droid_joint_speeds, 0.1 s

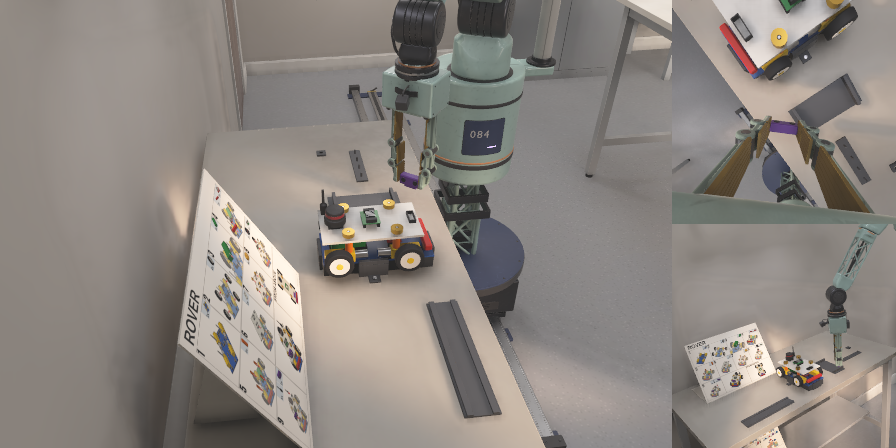R joints 30 30 120 0 30 11, 586 -318 95, 0 0 -100, -65 -76 0, 51. Torso joints 104. Base. Camera 1745 -578 798, -81 6 -58, 9 100 -3

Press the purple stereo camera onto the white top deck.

[-0.06, 0.05, -0.31, -0.05, 0.34, -1.20, 0.78, 0.000, 0.000, 0.000, 0.00]
